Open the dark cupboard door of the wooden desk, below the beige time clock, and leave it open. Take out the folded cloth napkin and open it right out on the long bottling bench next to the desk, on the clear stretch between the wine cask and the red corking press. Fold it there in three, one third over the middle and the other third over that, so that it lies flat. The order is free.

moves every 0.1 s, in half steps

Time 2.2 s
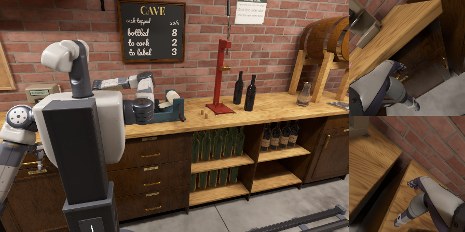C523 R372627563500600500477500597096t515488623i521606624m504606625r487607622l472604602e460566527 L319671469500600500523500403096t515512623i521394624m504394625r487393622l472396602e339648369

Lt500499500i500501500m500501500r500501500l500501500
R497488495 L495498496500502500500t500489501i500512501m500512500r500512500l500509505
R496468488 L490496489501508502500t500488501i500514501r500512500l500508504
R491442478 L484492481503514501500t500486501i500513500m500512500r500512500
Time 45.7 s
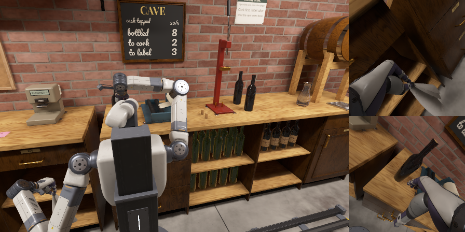C523 R423605509500600500474500597096t515488623i521606624m504606625r487607622l472604602e508572510 L327715459505597526482526405000t514462626i517448626m506455563r490457556l478458551e376705378

R500454500e500456500 L500454500e500456500
R500458500e500456500 L500456500e502456499
R500456500e500456500 L500456500e500456500
R500456500e500456500 L500456500e500456500
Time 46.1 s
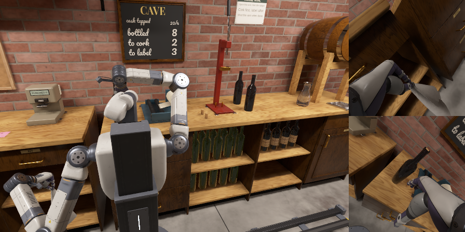C523 R423596509500600500474500597096t515488623i521606624m504606625r487607622l472604602e508563509 L327705459505597526482526405000t514462626i517448626m506455563r490457556l478458551e376696378

R500458500e500456500 L500458500e503458501
R500458500e500456500 L500458500e502456499
R500458500e500458500 L500460500e502456499
R500456500e500458500 L500456500e500456500
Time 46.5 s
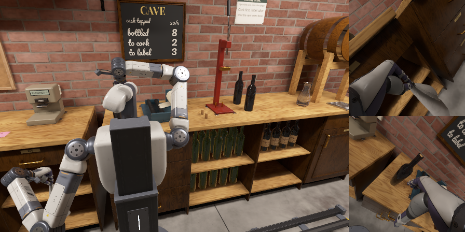C523 R423588509500600500474500596096t515488623i521606624m504606625r487607622l472604602e508554509 L327697459505597526482526405000t514462626i517448626m506455563r490457556l478458551e376687378

R500456500e500456500 L500456500e500456500
R500458500e500456500 L500458500e500458500
R500458500e500458500 L500460500e502458499
R500456500e500458500 L500454500500498500500e500458500
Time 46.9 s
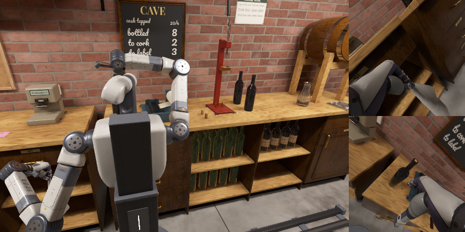C523 R423578509500600500474500597096t515488623i521606624m504606625r487607622l472604602e508545509 L327687459505597526482526405000t514462626i517448626m506455563r490457556l478458551e376678378

R500456500e500458500 L500454500e500458500
R502456499e500456500 L500456500e500458500
R502458499e500458500 L500460500e500458500
R500460500e500458500 L500460500e500458500
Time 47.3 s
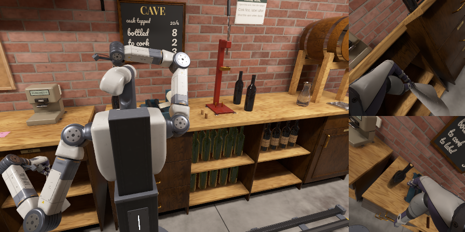C523 R423569509500600500474500597096t515488623i521606624m504606625r487607622l472604602e508536509 L327678459505597526483526405000t514462626i517448626m506455563r490457556l478458551e376669378

R500460500e500458500 L500458500e500458500
R500460500e500458500 L500460500e500458500
R500460500e500458500 L500460500e500458500
R500456500e500458500 L500458500e498458501
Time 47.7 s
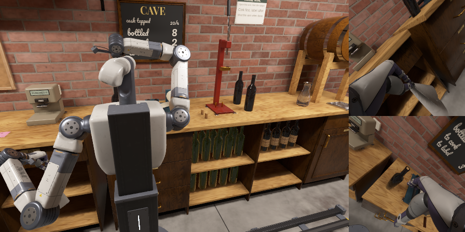C523 R423560509500600500474500597096t515488623i521606624m504606625r487607622l472604602e508528509 L327670459505597526483526405000t514462626i517448626m506455563r490457556l478458551e376661378

R500458500e500458500 L500458500e498458501
R500460500e500460500 L500460500e501460502
R500460500e500458500 L500458500e500458500
R500458500e500458500 L500456500e498458501
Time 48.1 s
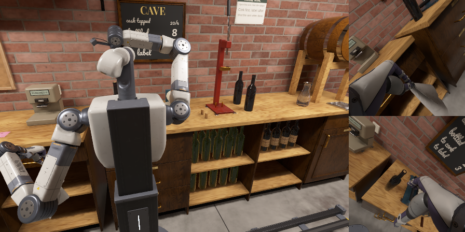C523 R423552509500600500474500597096t515488623i521606624m504606625r487607622l472604602e508519509 L327661459505597526483526405000t514462626i517448626m506455563r490457556l478458551e376652378

R500458500e500458500 L500458500e498458501
R500458500e500458500 L500460500e500458500
R500458500e500458500 L500458500e500458500
R500458500e500458500 L500458500e500458500
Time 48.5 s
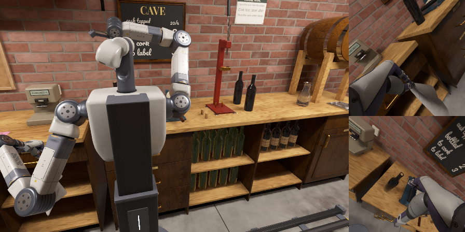C523 R423543509500600500474500597096t515488623i521606624m504606625r487607622l472604602e508511509 L327653459505597526483526405000t514462626i517448626m506455563r490457556l478458551e376643378

R500460500e500458500 L500458500e500458500
R500460500e501458502 L500460500e500458500
R500458500e501458502 L500458500e500458500
R500458500e501458502 L500460500e500458500
